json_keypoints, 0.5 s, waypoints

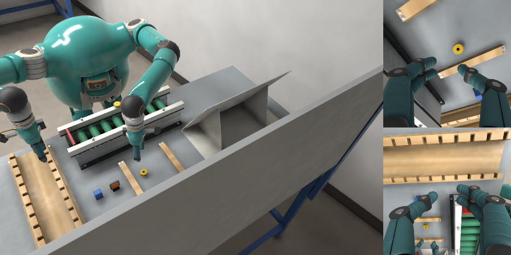R 481 -320 184, 1 0 -100, -100 -2 -1, 31, tips 0 -25 145, 12 24 146, -12 24 146. L 580 -31 103, -1 0 -100, 88 -48 -1, 35, tips 0 27 145, 12 -26 147, -12 -25 146. Base. Camera 1206 -263 984, -53 39 -75, 55 84 5
{"right": {"points": [479.9, -320.2, 303.8, 506.6, -319.9, 184.0, 455.1, -320.7, 183.6], "thumb": [0.0, -24.8, 145.5], "index": [11.5, 24.0, 146.4], "middle": [-11.5, 23.6, 146.1]}, "left": {"points": [581.5, -31.2, 222.5, 604.8, -44.5, 102.3, 556.2, -18.0, 102.7], "thumb": [0.0, 26.8, 145.2], "index": [11.5, -25.9, 146.8], "middle": [-11.5, -25.3, 146.3]}, "base": [0.0, 0.0, 0.000]}

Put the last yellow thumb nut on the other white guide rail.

{"right": {"points": [480.0, -320.2, 303.9, 506.7, -319.8, 184.1, 455.2, -320.6, 183.7], "thumb": [0.0, -24.7, 145.5], "index": [11.5, 24.1, 146.3], "middle": [-11.5, 23.4, 146.0]}, "left": {"points": [613.3, -34.7, 179.0, 639.9, -33.8, 58.7, 584.4, -35.0, 59.2], "thumb": [0.0, 26.7, 145.3], "index": [11.5, -26.0, 146.7], "middle": [-11.5, -25.7, 146.4]}, "base": [-0.1, 0.0, 0.000]}
